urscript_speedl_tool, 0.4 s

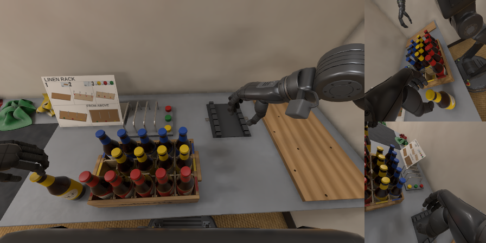R 179 329 277, -3 100 3, -70 -4 71, 43, tips 15 18 125, 21 76 125, 3 76 125, -13 76 121, -27 79 109. L -420 396 125, 0 100 0, -93 0 -36, 43, tips 15 -18 124, 21 -76 125, 4 -76 126, -13 -77 122, -27 -79 109. Base. Head 0 52. Camera 1431, 0 79 61, 100 0 0

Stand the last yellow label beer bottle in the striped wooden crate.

speedl(in_tool([0.000, 0.000, 0.000, 0.00, 0.00, 0.00]), a=5) # right
rq_move(141) # right
set_thumb([0.000, 0.000, 0.000]) # right
set_index([0.000, 0.000, 0.000]) # right
set_middle([0.000, 0.000, 0.000]) # right
set_ring([0.000, 0.000, 0.000]) # right
set_little([0.000, 0.000, 0.000]) # right
speedl(in_tool([0.000, 0.002, 0.030, 0.00, 0.00, 0.00]), a=5) # left
rq_move(141) # left
set_thumb([0.000, 0.000, 0.000]) # left
set_index([0.000, 0.000, 0.000]) # left
set_middle([0.000, 0.000, 0.000]) # left
set_ring([0.000, 0.000, 0.000]) # left
set_little([0.000, 0.000, 0.000]) # left
set_base([0.000, 0.000, 0.000])
set_head([0.00, 0.00])
